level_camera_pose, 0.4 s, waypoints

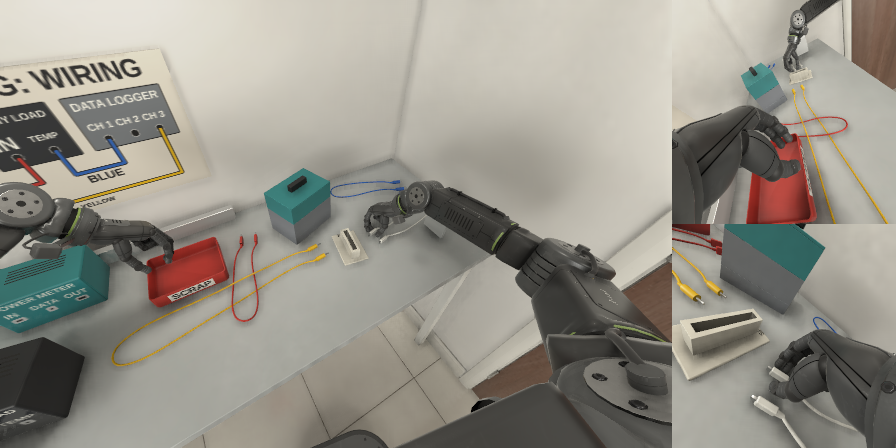R 112 569 520, -14 98 -12, -68 0 73, 18, tips 13 25 105, 20 55 105, 5 56 104, -8 34 56, -18 33 50. L -355 428 305, 18 97 -18, -71 -1 -71, 24, tips 13 -21 104, 20 -58 105, 5 -58 105, -8 -34 55, -18 -33 50. Base. Head -18 46. Camera 582, 0 72 69, 100 0 0
R528642380486598488432500573018t500500500i500500500m500500500r500500500l500500500 L411607326518597482429499429024t500500500i500500500m500500500r500500500l500500500 B500500500 E500500

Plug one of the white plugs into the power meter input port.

R528644380486598487432500573005t500508500i500492500m500495501 L411607326518597481429499429024l500500499 E501500
